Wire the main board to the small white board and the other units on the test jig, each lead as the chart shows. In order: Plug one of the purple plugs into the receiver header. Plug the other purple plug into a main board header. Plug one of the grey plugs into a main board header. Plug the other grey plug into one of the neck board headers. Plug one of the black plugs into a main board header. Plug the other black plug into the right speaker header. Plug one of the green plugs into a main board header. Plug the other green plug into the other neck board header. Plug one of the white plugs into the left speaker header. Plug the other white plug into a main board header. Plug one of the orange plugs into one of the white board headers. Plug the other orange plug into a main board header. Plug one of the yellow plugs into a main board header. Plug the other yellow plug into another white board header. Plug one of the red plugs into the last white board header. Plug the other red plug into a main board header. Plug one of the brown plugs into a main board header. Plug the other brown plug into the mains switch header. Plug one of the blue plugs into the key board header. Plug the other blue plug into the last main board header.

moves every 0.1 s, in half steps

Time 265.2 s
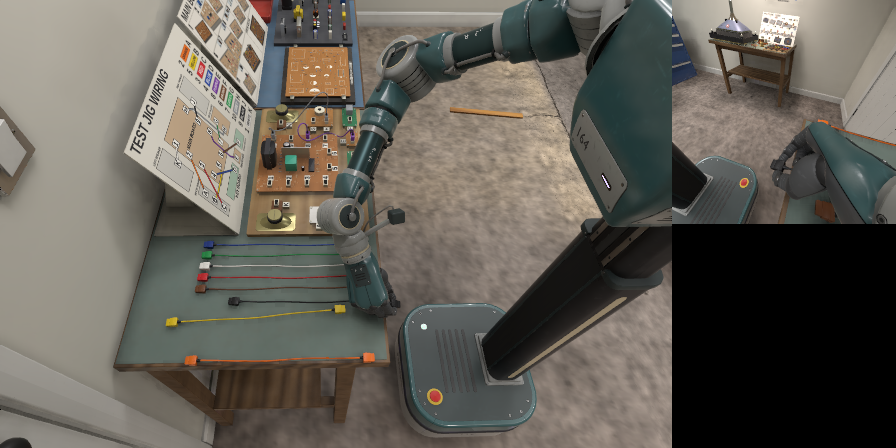C555 R532694336549587502501501400003t515534624i516561625m506543572r490541564l479539558e538619425

Ri501492498m500500497r500500497l501501497
Rt501510497i502490497m500500497r500500497
Rt502518494i503483494m500500497l500500498
Rt503524490i504477490m500500497r500501497l500500498
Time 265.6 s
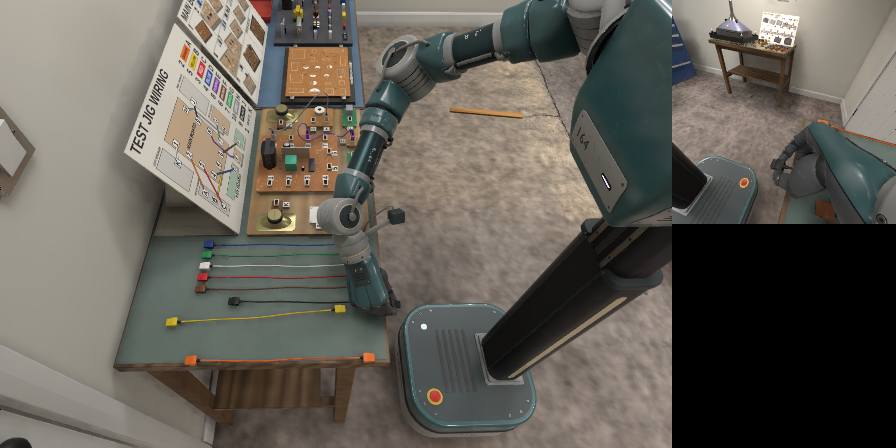C555 R532694336549587502501501400002t515535624i516561625m507543569r490541560l479540555e538619425

Rm500500497l500500498
Ri504476490m500500497r500501497l500501498
Rm500500497l500501498
Rm500501498r500501498
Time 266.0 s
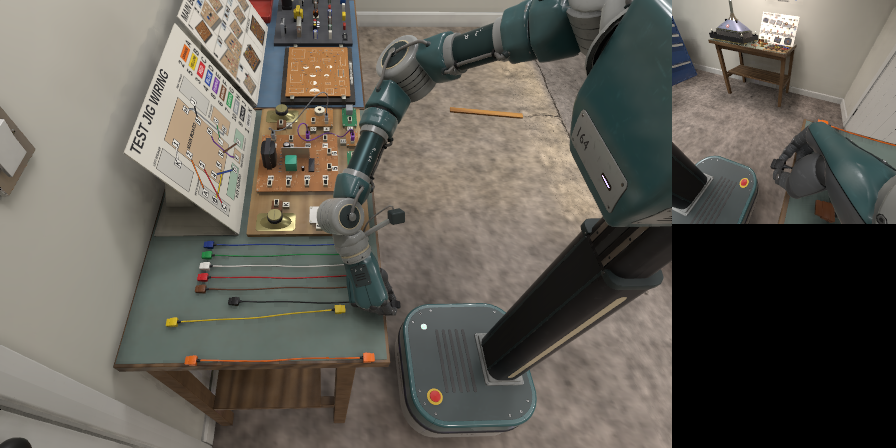C555 R532694336549587502501501400001t515536624i515561625m507543565r490542558l479541553e538619425

hold
hold
R501492497m500501499l500501499
R499484498
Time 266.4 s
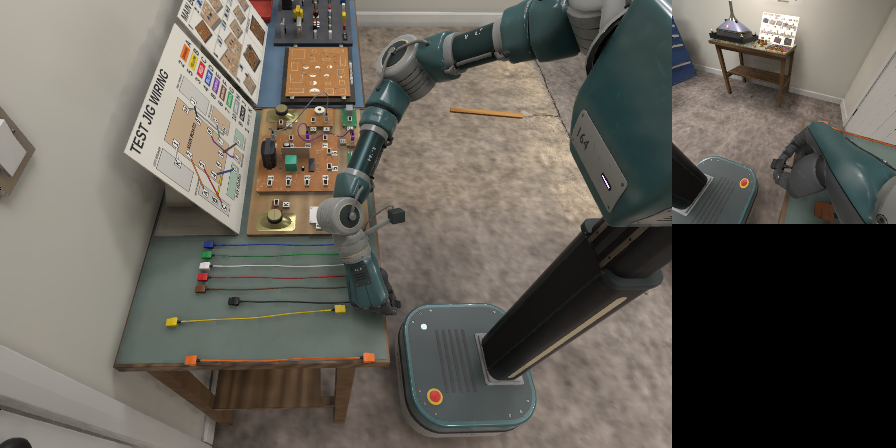C555 R532693335549587502501501400002t515536624i516561625m507545563r490542556l478542551e538619425

R497476499499500503500
R495470499500500504500
R490462499499500505500
R487454498500500507500
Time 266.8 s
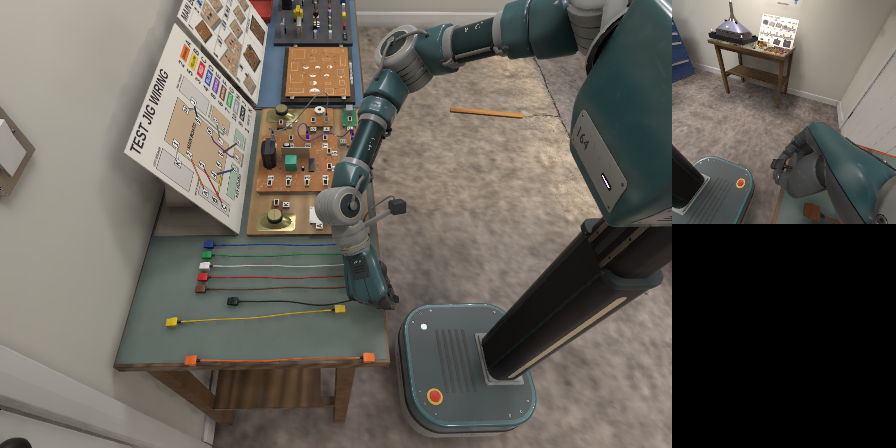C555 R530686336546589501501501400002t515536624i516561625m507545563r490542556l478542551e537616427

R485446497500500507500
R482440497501498509500
R477434497499498510500
R471428498498500513500
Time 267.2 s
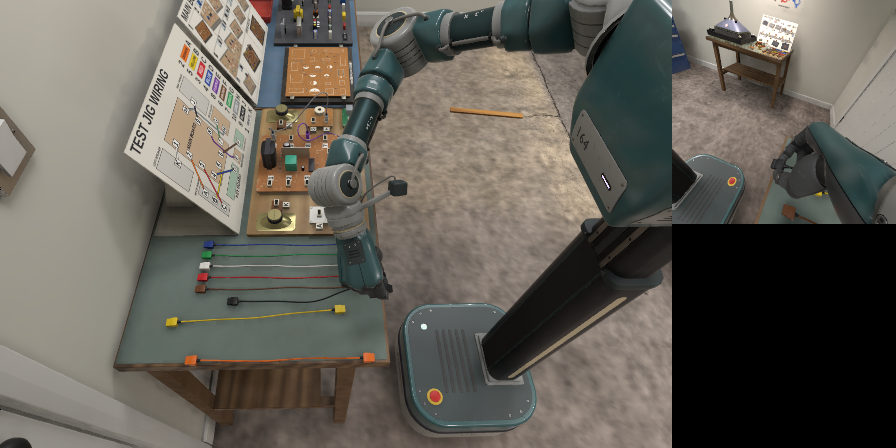C555 R524673335539592501502500400002t515536624i516561625m507545563r490542556l478542551e534609431

R467426498500500512500
R464428498500500512500
R461432497499500514500
R462434499499500514500
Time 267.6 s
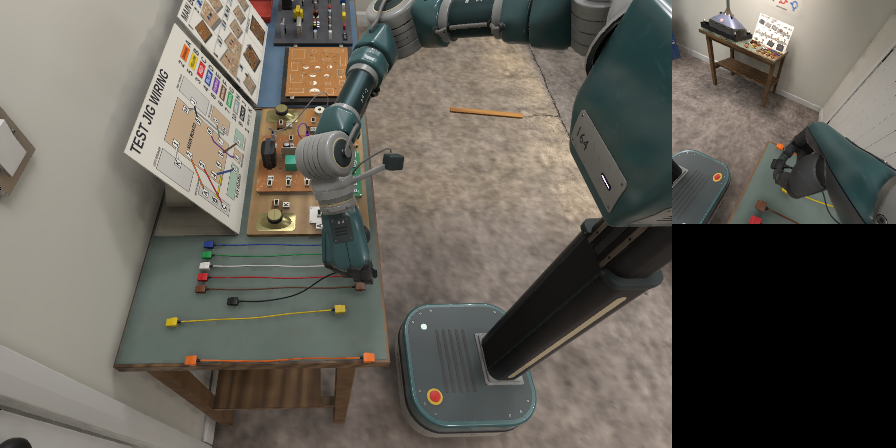C555 R516657335530596500501500400002t515536624i516561625m507545563r490542556l478542551e531601433

R461434500500498512500
R459436501500498512500
R453438499501500513500
R449440499501500513500
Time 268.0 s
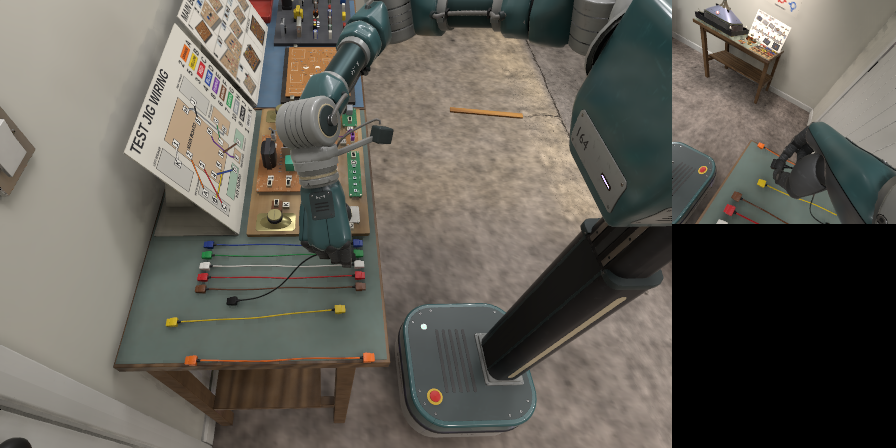C555 R505643336520598500502500400002t515536624i516561625m507545563r490542556l478542551e528593433

R446442499500500512500
R443444498500500512500
R442446499501500513500
R439448498499500514500
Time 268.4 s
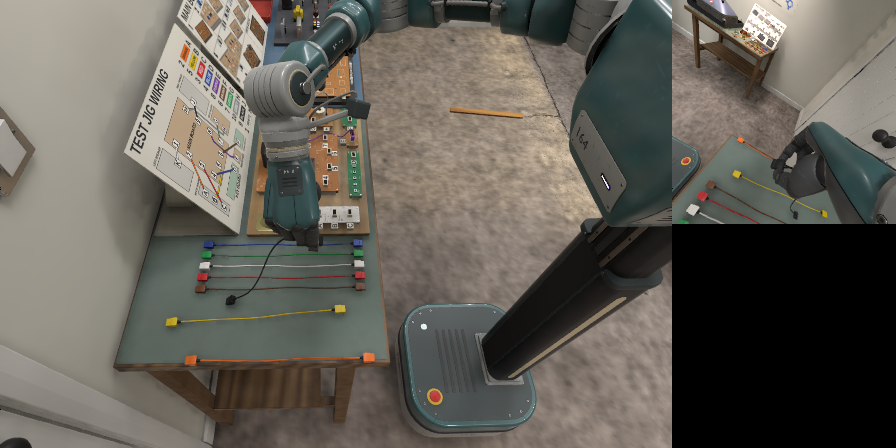C555 R491631336511599500502500400002t515536624i516561625m507545563r490542556l478542551e525587430

R439450498499500514500
R439452498501500513500
R445450497501500513500
R455448498499500514500
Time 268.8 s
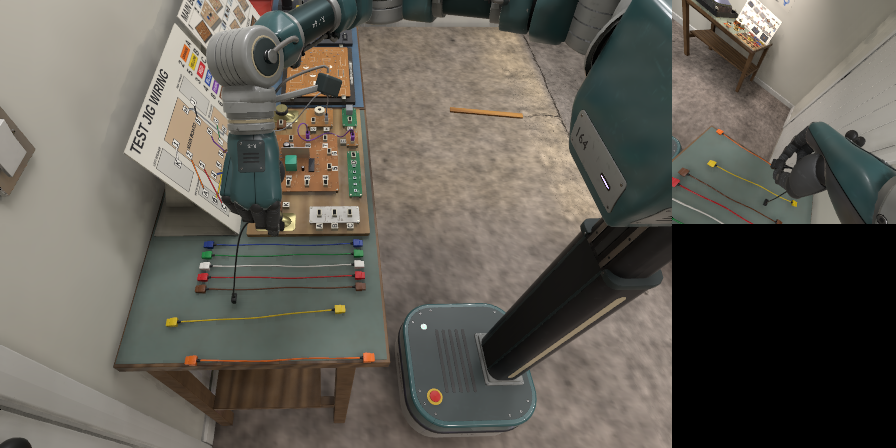C555 R478621336501600500502500400002t515536624i516561625m507545563r490542556l478542551e521581426

R468452505499500514500
R475454512501502513500
R486458520501502513500
R496460525501500513500
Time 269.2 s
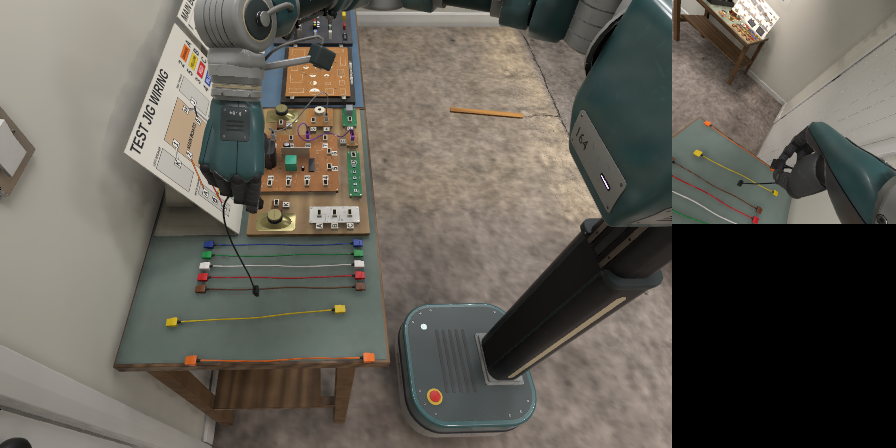C555 R473611340491600500502500400002t515536624i516561625m507545563r490542556l478542551e521576427

R508466534500500512500
R519468540500500512500
R528474548499500510500
R536478555501500509500
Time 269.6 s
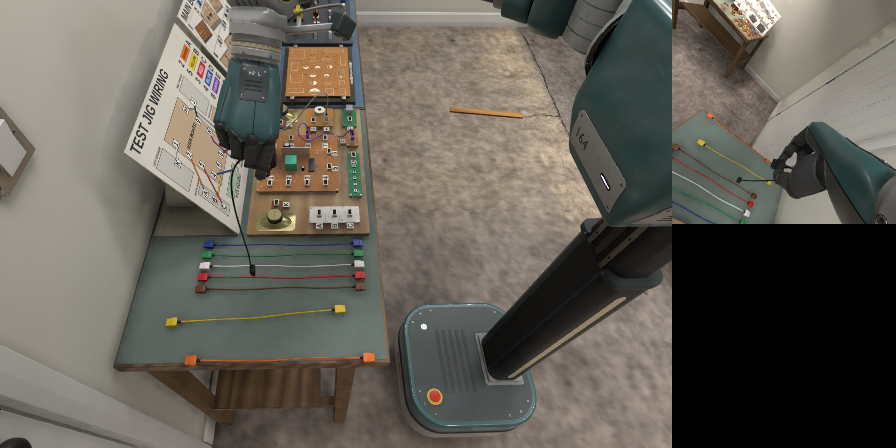C555 R476605350483598499502499400002t515536624i516561625m507545563r490542556l478542551e527574437

R541484559501500509500
R543488563501500509500
R544492565501500509500
R542492566501500509500
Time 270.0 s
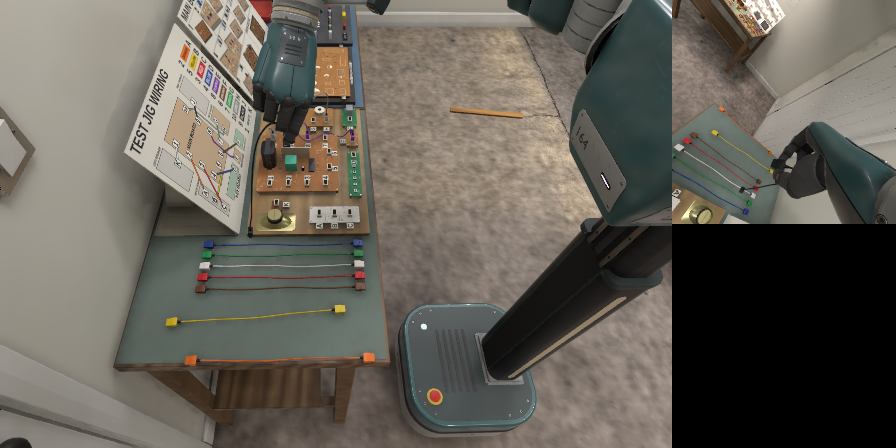C555 R485602364475597499501500400002t515536624i516561625m507545563r490542556l478542551e539574450

R543490567501498509500
R544490569501498509500
R546492568501500509500
R547492565501500509500
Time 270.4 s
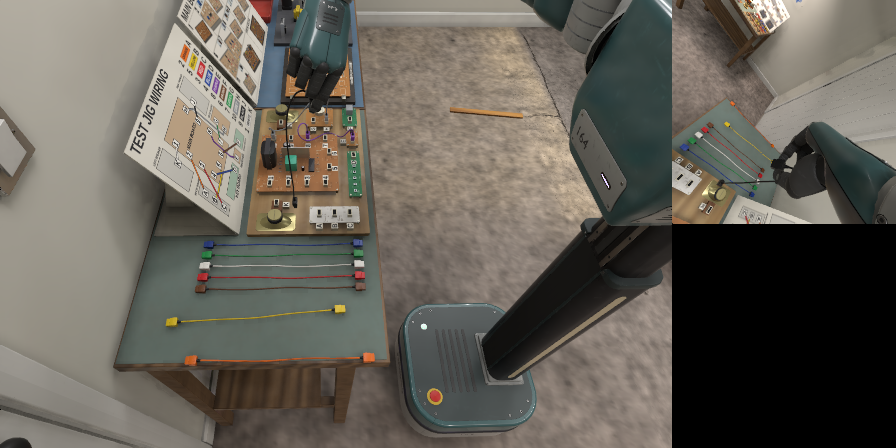C555 R495600380468595499502500400002t515536624i516561625m507545563r490542556l478542551e556573462

R545492566501500509500
R543492567500500507500
R543494570500500507500
R541496571501500509500
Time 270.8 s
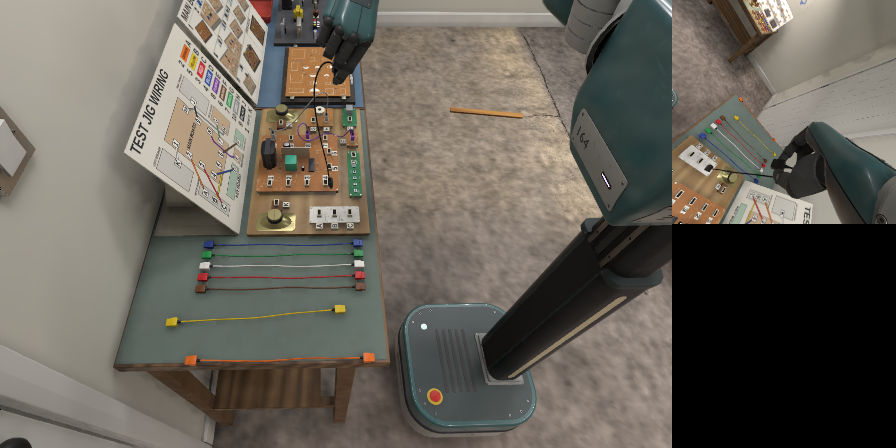C555 R502599394462593499502499400002t515536624i516561625m507545563r490542556l478542551e577571470

R543496570501500509500
R542494568501500509500
R540496569501500509500t504522491
R538498570500500507500e590488496
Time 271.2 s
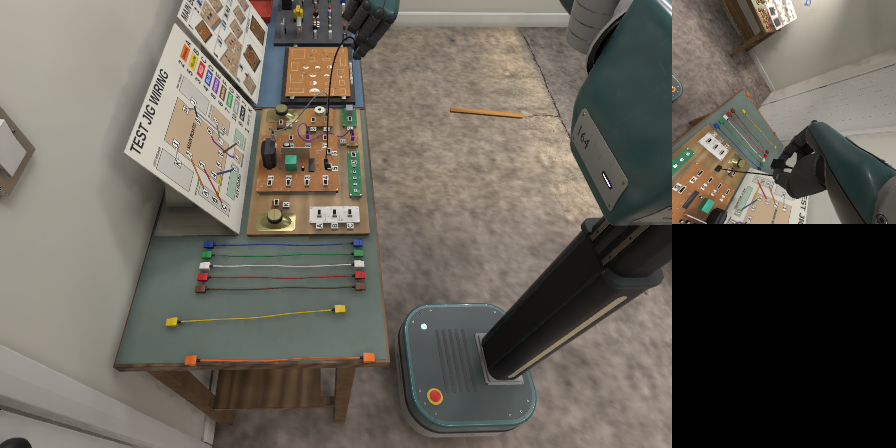C555 R512598412455589499502500400002t516536624i516561625m507545563r490542556l478542551e599566471

R538496573500500507500
R536494574501500509500
R538498570502500508500
R539502568502500508500
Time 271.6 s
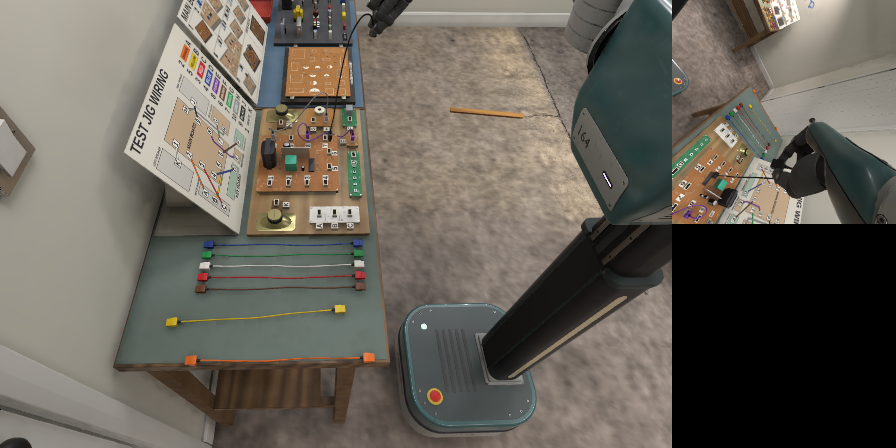C555 R520597428449586499502500400002t516536624i516561625m507545563r490542556l478542551e617564469

R539504568500500507500e565504481
R541506567500500507500
R541512564501500509500
R543518558501500509500
